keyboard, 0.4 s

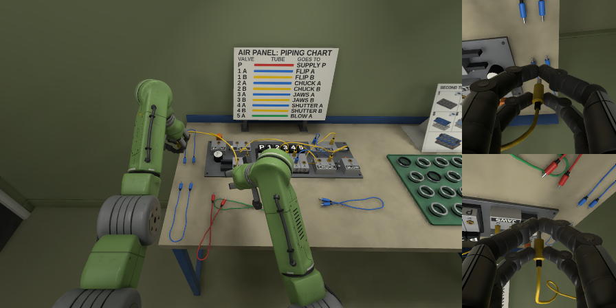R 21 570 445, -27 80 54, -94 -9 -33, 0, tips 18 -6 147, 18 6 148, -18 11 147, -18 -12 146. L -190 552 574, 3 96 27, -99 -1 13, 0, tips 18 5 146, 18 -7 146, -18 -12 147, -18 11 147. Base. Head 0 46. Camera 744, 0 72 70, 100 0 0

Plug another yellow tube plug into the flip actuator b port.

R> a1 f10 s2 k1 q2 l5
